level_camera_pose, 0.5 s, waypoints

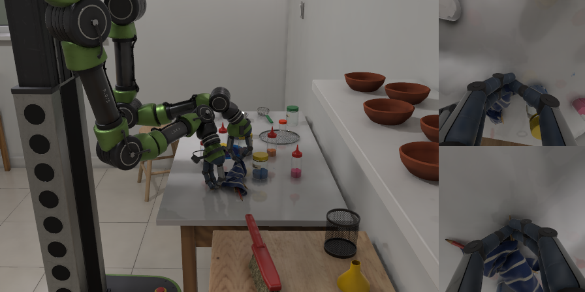R -24 712 1422, 0 100 -1, -62 1 79, 0, tips 0 -7 144, 12 4 144, -12 7 146. L 66 673 1557, 0 100 -9, 98 2 18, 0, tips 0 4 142, 12 -3 144, -12 -6 145. Base. Camera 728, 0 37 93, 100 1 0
R494678605500600499438501579000t500500500i500500500m500500500 L517668639500600491598502518000t500500500i500500500m500500500 B500500500

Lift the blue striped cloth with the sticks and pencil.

R494679605500600499438501578000t500502499m500498499 L517668639500599490598502518000t500494498i500504498m500507497
